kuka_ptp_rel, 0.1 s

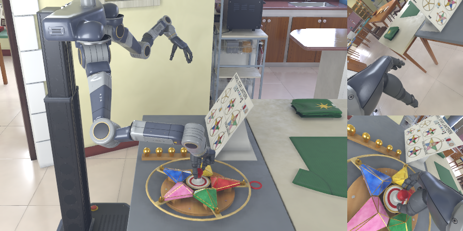R joints 69 45 -59 66 75 -88 -84, 463 -372 875, 1 1 -100, 39 92 1, 46, tips 15 16 124, 24 77 125, 6 77 125, -10 40 66, -22 39 59. L joints 63 62 1 43 37 -101 -80, 420 630 1000, -1 0 -100, -90 43 0, 96, tips 15 12 123, 21 -106 124, 4 -106 125, -13 -107 122, -28 -104 102. Torso joints 649. Base. Camera 353 -1539 1650, 1 90 -43, 100 -1 1

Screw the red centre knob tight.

R: PTP_REL {A1 -4.86, A2 4.05, A3 -1.78, A4 -6.70, A5 2.03, A6 -4.61, A7 -10.93}
L: PTP_REL {A1 0.01, A2 0.06, A3 0.01, A4 0.07, A5 0.01, A6 -0.12, A7 0.07}
SET_torso({t1 -0.9})
